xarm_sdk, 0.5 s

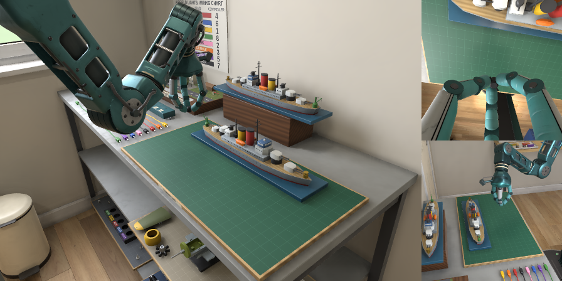R 464 195 181, 0 0 -100, -33 -94 0, 11, tips 0 -11 153, 14 8 153, -12 7 152. Base. Camera 57 -527 491, 49 74 -46, 82 -57 -5
arm.set_servo_cartesian([463.8, 194.7, 181.1, -179.8, 0.0, -19.5])
arm.set_gripper_position(64)
arm.move_thumb(0.0, -10.7, 152.7)
arm.move_index(14.3, 8.3, 152.5)
arm.move_middle(-12.3, 7.1, 151.9)
base.move(0.0, 0.0, 0.0)

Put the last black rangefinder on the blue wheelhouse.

arm.set_servo_cartesian([562.3, 69.9, 181.5, -179.9, -0.4, -49.3])
arm.set_gripper_position(0)
arm.move_thumb(0.0, -7.9, 151.4)
arm.move_index(10.4, 5.3, 150.6)
arm.move_middle(-10.8, 6.4, 150.9)
